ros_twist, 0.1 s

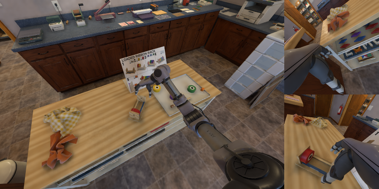R 559 -369 147, -16 26 -95, 86 51 0, 84, tips 15 -3 124, 25 96 125, 5 97 125, -15 97 122, -38 95 106. L 352 400 25, 0 0 -100, -100 0 0, 96, tips 15 12 123, 26 -105 124, 5 -106 125, -16 -106 122, -40 -102 103. Base. Head -42 52. Camera 216 -50 746, 46 -41 -79, -67 -74 0

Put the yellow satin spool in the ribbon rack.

right_twist: {linear: {x: 0.034, y: -0.125, z: 0.024}, angular: {x: -0.54, y: -0.32, z: 0.00}}
right_gripper: {position: 0.084}
right_thumb: {thumb_x: 0.000, thumb_y: 0.000, thumb_z: 0.000}
right_index: {index_x: 0.000, index_y: 0.000, index_z: 0.000}
right_middle: {middle_x: 0.000, middle_y: 0.000, middle_z: 0.000}
right_ring: {ring_x: 0.000, ring_y: 0.000, ring_z: 0.000}
right_little: {little_x: 0.000, little_y: 0.000, little_z: 0.000}
left_twist: {linear: {x: 0.000, y: 0.000, z: 0.000}, angular: {x: 0.00, y: 0.00, z: 0.00}}
left_gripper: {position: 0.096}
left_thumb: {thumb_x: 0.000, thumb_y: 0.000, thumb_z: 0.000}
left_index: {index_x: 0.000, index_y: 0.000, index_z: 0.000}
left_middle: {middle_x: 0.000, middle_y: 0.000, middle_z: 0.000}
left_ring: {ring_x: 0.000, ring_y: 0.000, ring_z: 0.000}
left_little: {little_x: 0.000, little_y: 0.000, little_z: 0.000}
cmd_vel: {linear: {x: 0.000, y: 0.000}, angular: {z: 0.00}}
head: {pan: 0.00, tilt: 0.00}
